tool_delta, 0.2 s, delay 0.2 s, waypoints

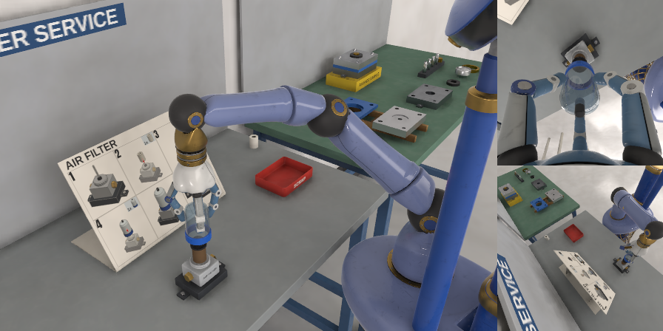R -122 622 800, -1 100 0, 96 0 -27, 48, tips 0 -33 146, 28 16 146, -28 15 146. Base. Camera 1699, -1 52 85, 100 2 0

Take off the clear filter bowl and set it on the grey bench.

R444545533500501602486t500519494i476486489m524488490 B500500500
